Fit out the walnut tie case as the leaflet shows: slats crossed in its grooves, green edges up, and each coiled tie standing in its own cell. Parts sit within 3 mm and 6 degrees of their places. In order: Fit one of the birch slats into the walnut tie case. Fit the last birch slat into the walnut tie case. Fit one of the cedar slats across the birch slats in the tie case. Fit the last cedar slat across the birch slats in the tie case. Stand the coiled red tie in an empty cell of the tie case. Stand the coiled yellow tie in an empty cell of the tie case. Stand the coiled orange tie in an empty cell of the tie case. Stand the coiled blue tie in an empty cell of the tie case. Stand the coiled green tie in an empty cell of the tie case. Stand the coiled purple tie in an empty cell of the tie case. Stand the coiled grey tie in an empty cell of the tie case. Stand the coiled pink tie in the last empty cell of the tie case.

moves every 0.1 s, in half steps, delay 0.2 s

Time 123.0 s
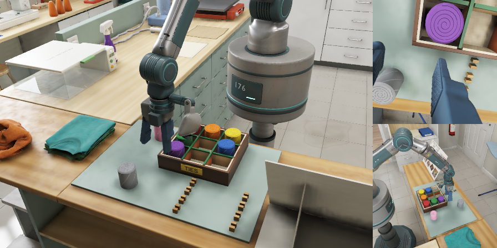C532 R474652450501600501588500453064e519527506

R441502465498480501500
R461500476500488502500
R479500486500492502500
R491498496
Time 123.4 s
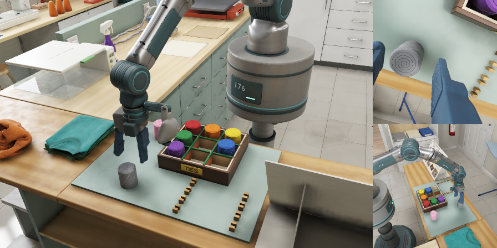C532 R460653441501600501595499469064e513540503

hold
hold
hold
R501508502
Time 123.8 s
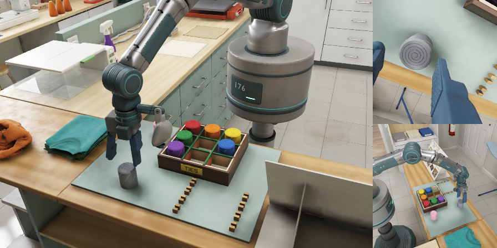C532 R458653440500600500596500471064e513541503

R501522502
R500534502
R498538501
R497532503
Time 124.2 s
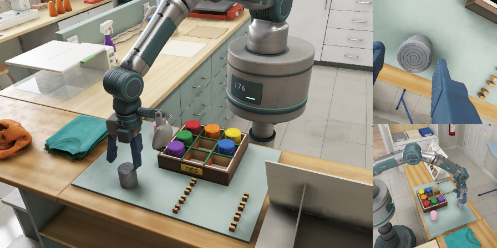C532 R458657440500600500596500471064e512544502

R497518505
R497506503
R500502502
hold
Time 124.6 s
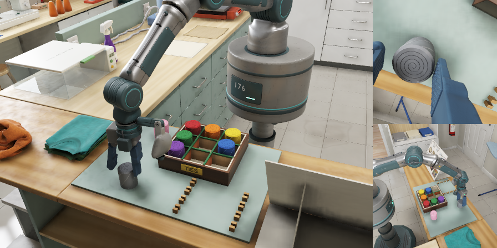C532 R457662440500600500596500471064e511548501

hold
R501496502500500500480
hold
hold
R501498502
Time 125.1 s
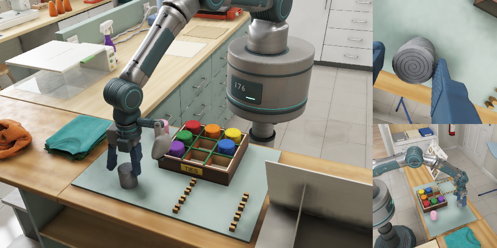C532 R457663440500600501596500471060e511548501

hold
R501498502500500500492
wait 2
R504486501
R508470502
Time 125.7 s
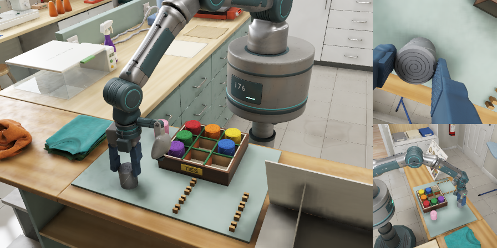C532 R456663440500600501596500471051e511548501

R524448504
R545436509
R569436513
R586450517
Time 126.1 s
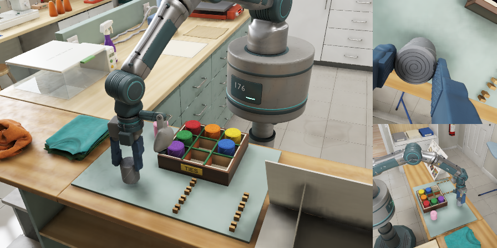C532 R461654441500600500596500471051e514538503

R597468516
R600482512
R600490512
R599492514
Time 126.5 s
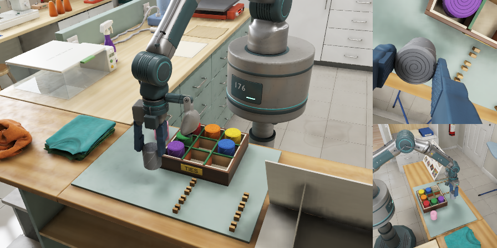C532 R481647443499600500596501471051e525523504

R601494517
R603498517
R601498515
R598498514
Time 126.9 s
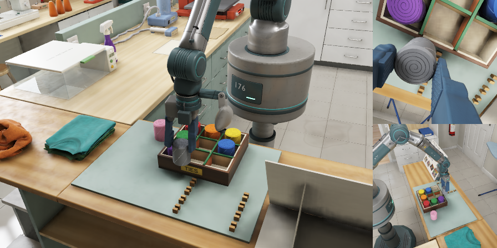C532 R502646446500600500596501471051e536514505

R583498512
R567500512
R547500510
R529500507
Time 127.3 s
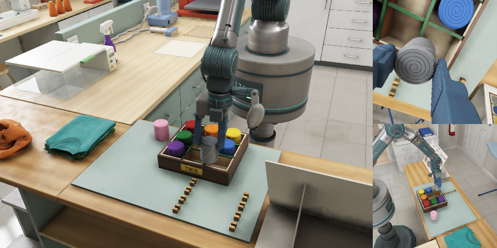C532 R521647448500600501596501471051e545509504

R514500503
R503498503
hold
hold
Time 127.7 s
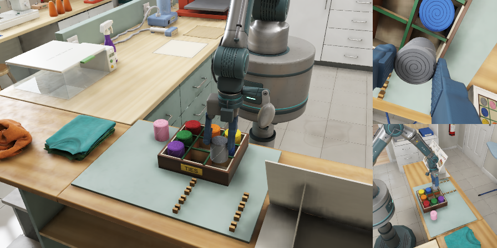C532 R524647448500600501596500471051e547509504

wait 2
R499498504
hold
R499496504
R499496504
hold
R501500504
R501510502
R500524502
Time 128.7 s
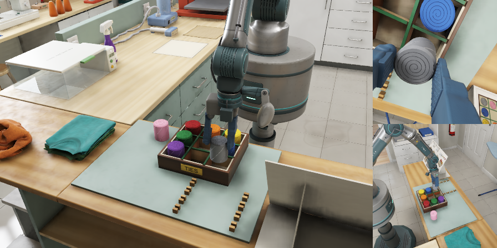C532 R524647449500600501596500471051e547508504

R500540502
R500550502
R499542504
R501526504
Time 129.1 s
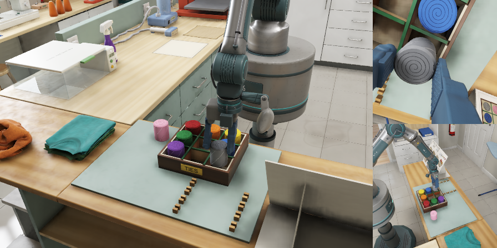C532 R524654449500600501596500471051e545514500

R501510504
hold
hold
hold
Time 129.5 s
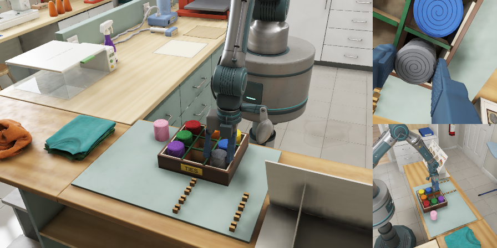C532 R524660449500600501596500471051e545516498

R500500502
R501504502
R501504502
R501502502498500500514
R500500502498500500513
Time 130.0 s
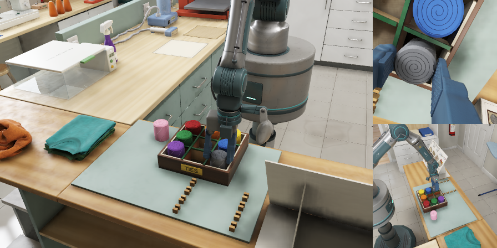C532 R524660449500600501596500471051e545517498

R499498504
hold
hold
hold
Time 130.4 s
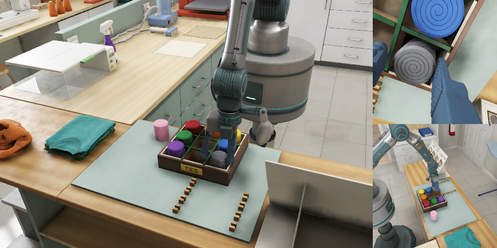C532 R524661449500600500596500471064e544517498

R503484503
R503468503
R500458506
R490460516
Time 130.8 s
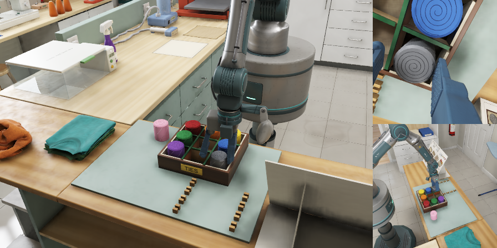C532 R525658449500600500596500471064e545515499

R468470537
R446482561
R434492576
R430494584
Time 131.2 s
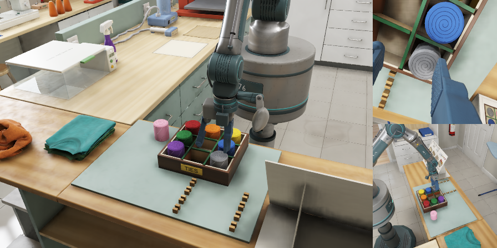C532 R519652456500600500596500471064e542509506

R429496586
R425498585
R425498586
R425498586
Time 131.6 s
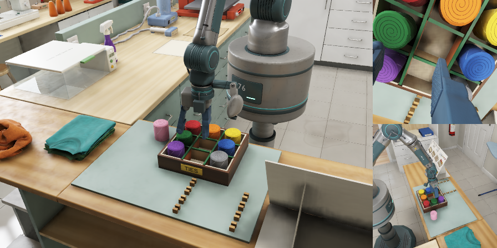C532 R503652473501600499596499471064e532506515

R424498584
R425498578
R436500569
R450502560
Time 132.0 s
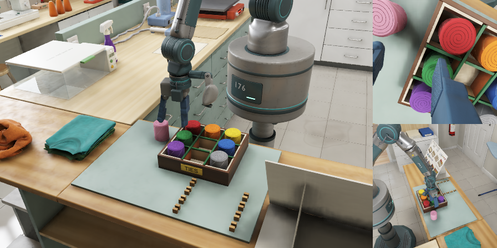C532 R487652491501600499596499471064e522505525

R467502543
R481502526
R493500511
hold
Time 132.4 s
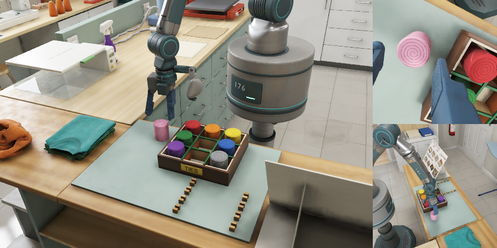C532 R479652500501600499596499471064e517506530

R502498500
hold
hold
hold
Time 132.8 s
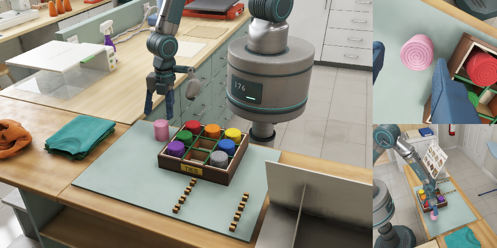C532 R478653501501600500596499471064e517506530

R502498499
R504498499
R504498499
hold
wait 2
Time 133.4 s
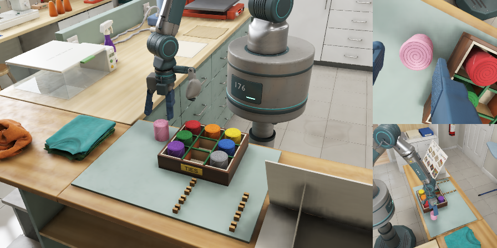C532 R479653500500600500596500471064e517506530

R501508502
R501522502
R500536500
R500540500
R500532502
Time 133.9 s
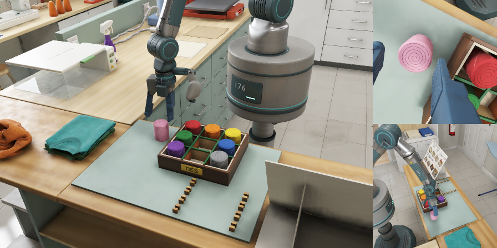C532 R479656501501600500596499471064e515509528

R497518503
R498506501
hold
R502500500
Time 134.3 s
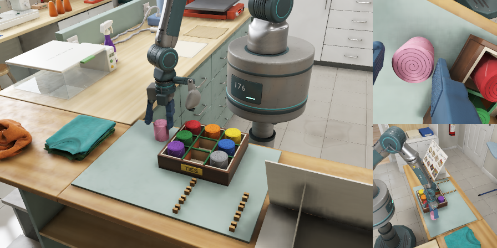C532 R478662501501600500596499471064e512513527

R502500500500500502480
R502498500
R504496501500500500500
hold
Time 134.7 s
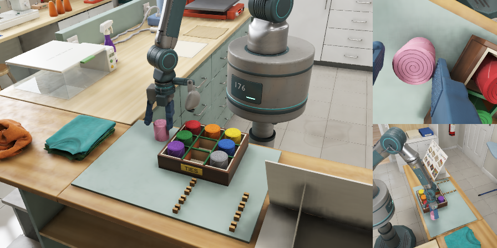C532 R478663501500600500596500471058e512513527

hold
R500498500500500500492
hold
hold
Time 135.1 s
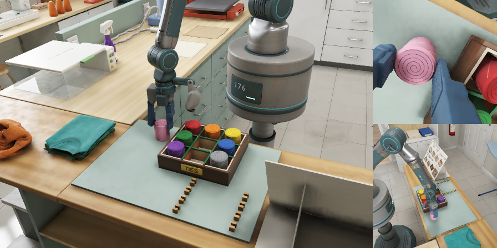C532 R478663501500600500596500471051e512513526

hold
R503484503
R504466501
R508438494500494500500
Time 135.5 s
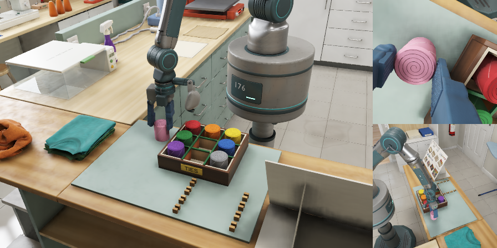C532 R478662501500600500596500471051e512512527

R516418485500488500500
R528412470500478500500
R541422452502468500500
R551444434502458500500
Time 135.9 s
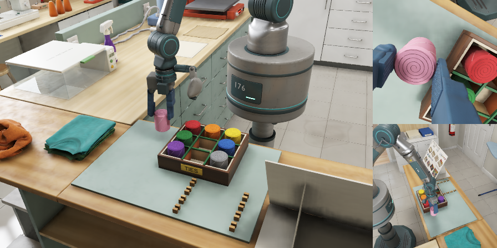C532 R481647497500600499598500480051e521502530

R560466424500450498500
R565484421500446498500
R567494422498444500500
R567506422498444500500
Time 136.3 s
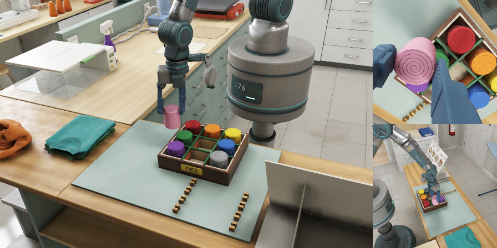C532 R492639482500600501599500515051e532499525

R562514423499446498500
R551526436499456498500
R536534453498468500500
R520530476498482500500
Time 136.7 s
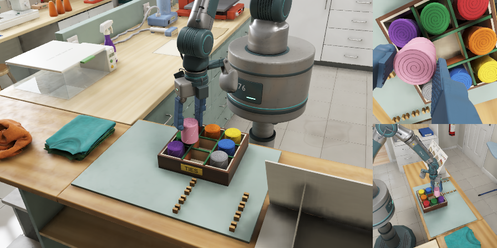C532 R505642465500600501586499551051e537503515

R508520492498492500500
R502508500
hold
hold
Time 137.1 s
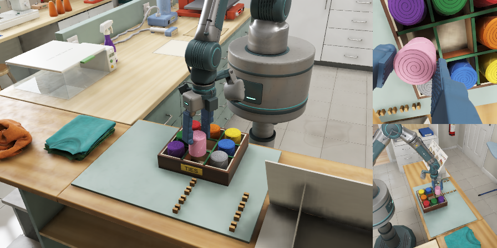C532 R508647462500600500581500558051e537506511

hold
hold
R499498504
R497498505
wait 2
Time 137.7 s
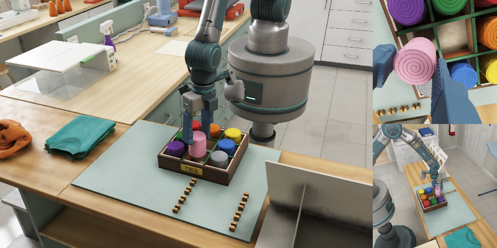C532 R508647462500600500581500558051e537506511

hold
R501510502
R501524502
R500542502
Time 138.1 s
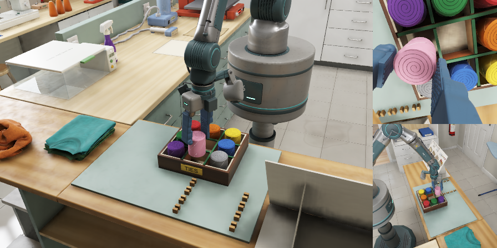C532 R507648462500600500581500558051e537507511

R498550501
R500542502
R500524502
R501510504
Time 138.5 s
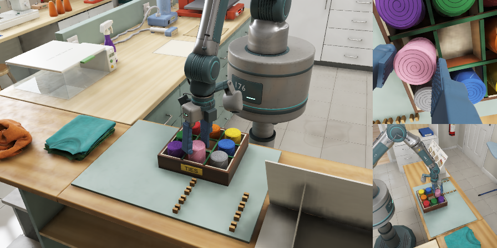C532 R507658462500600500581499558051e534513506

hold
hold
hold
R500500498
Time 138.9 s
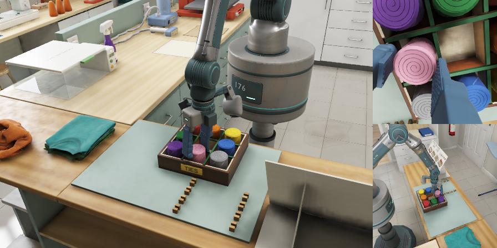C532 R507660462500600500581500558051e534514506

R502502499
R502504499
R502502500500500500515
R501500502500500500513
hold
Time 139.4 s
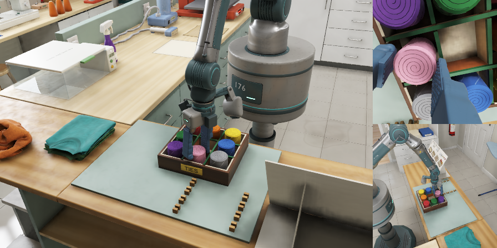C532 R507661461500600500581500558051e534515505

hold
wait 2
R499498504
R499498504500500500480
hold
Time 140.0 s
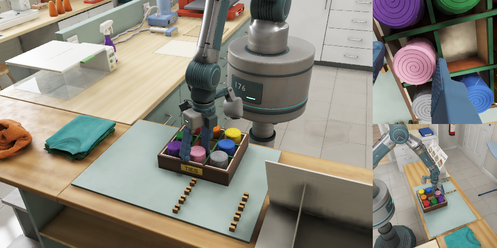C532 R507661462500600500581500558064e533515505

hold
hold
R501498504500500500492
R501496504
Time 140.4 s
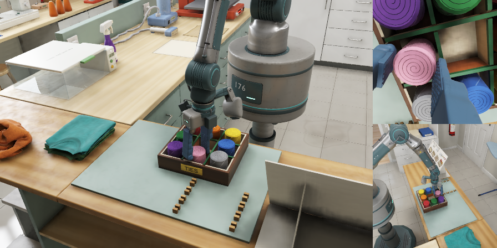C532 R507661462500600500581500558051e533515505

R500494502
hold
R500494502
hold
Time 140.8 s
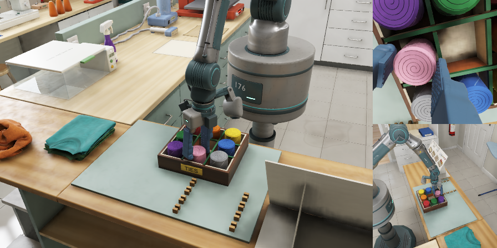C532 R507660462500600500581500558051e533515505

hold
R501500502
R501502504
R501502504
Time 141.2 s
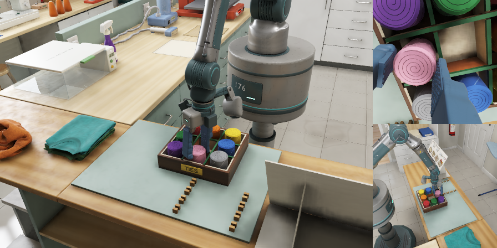C532 R507660462500600500581500558051e534515505

R501500504500500500515
R501500502500500500513
hold
R500498502
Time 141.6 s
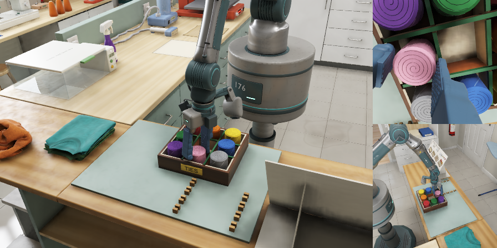C532 R507661462500600500581500558066e533515505

hold
hold
R503486505
R505470505
R503442503
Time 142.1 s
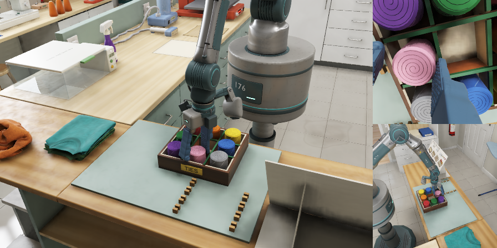C532 R507661462500600500581500558064e534515505

R500420506
R503408521
R504410540
R505424561
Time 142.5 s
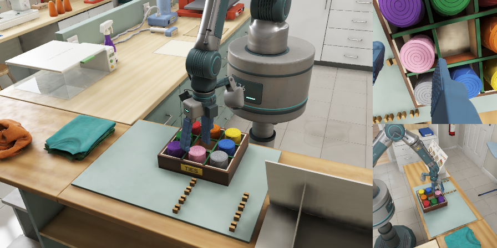C532 R508648463500600500581500558064e538504513

R505440578
R507454588
R508464591
R508472582
